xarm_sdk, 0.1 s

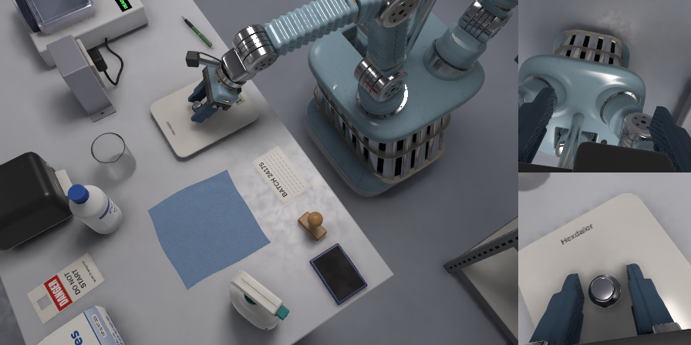R -19 -736 46, -22 -58 -79, -94 35 0, 43. L 308 -52 154, 0 0 -100, 0 -100 0, 94. Camera 503 -891 895, -33 21 -92, 53 85 0
right.set_servo_cartesian([-18.5, -735.7, 45.7, -179.9, -38.2, -110.7])
right.set_gripper_position(386)
left.set_servo_cartesian([308.4, -52.1, 154.1, -179.9, 0.1, 0.0])
left.set_gripper_position(850)

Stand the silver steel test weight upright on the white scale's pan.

right.set_servo_cartesian([-18.5, -735.9, 45.5, -179.9, -38.3, -110.8])
right.set_gripper_position(490)
left.set_servo_cartesian([308.5, -52.2, 154.0, -180.0, 0.0, 0.0])
